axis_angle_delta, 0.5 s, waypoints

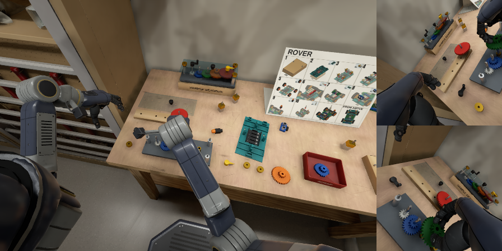R 434 139 109, 0 -1 -100, 96 27 0, 18, tips 16 32 123, 24 64 125, 6 64 125, -10 43 56, -22 42 51. L 439 387 163, 0 0 -100, -90 43 0, 90, tips 15 6 124, 24 -99 125, 7 -99 125, -10 -40 66, -21 -39 59. Base. Head 12 55. Camera 103 18 685, 56 12 -82, 21 -98 0

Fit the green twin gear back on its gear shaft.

right position: 0.1 -0.1 -0.8; rotation: 0.92 -0.22 0.31 0.1; gripper: 0.3; thumb: 0.1 1.6 -0.5; index: -0.1 -0.8 -0.2; middle: 0.0 -0.8 -0.3; ring: 0.0 0.0 0.0; little: 0.1 -0.1 0.1
left gripper: 9.0; thumb: 0.0 0.0 0.0; index: 0.0 -0.1 0.0; middle: 0.0 0.0 0.0; ring: 0.0 0.0 0.0; little: 0.0 -0.1 -0.1
base: 0.0 0.0 0.0
head: -0.1 -0.1
